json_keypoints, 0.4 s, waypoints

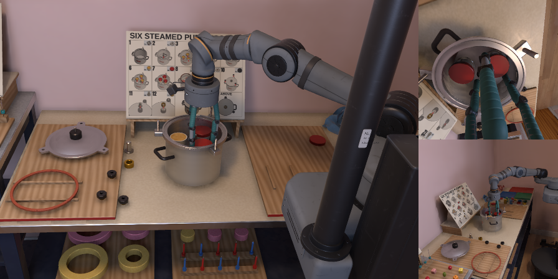R 533 340 134, 1 0 -100, -89 -45 -1, 70. Base. Camera -600 474 864, 83 -12 -54, -10 -99 7
{"arm": {"points": [531.7, 340.8, 254.4, 572.6, 360.5, 134.6, 492.6, 320.3, 134.2]}, "base": [0.0, 0.0, 0.000]}

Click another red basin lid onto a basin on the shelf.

{"arm": {"points": [531.7, 340.8, 252.4, 571.5, 359.9, 132.6, 493.7, 320.8, 132.2]}, "base": [0.0, 0.4, 0.000]}
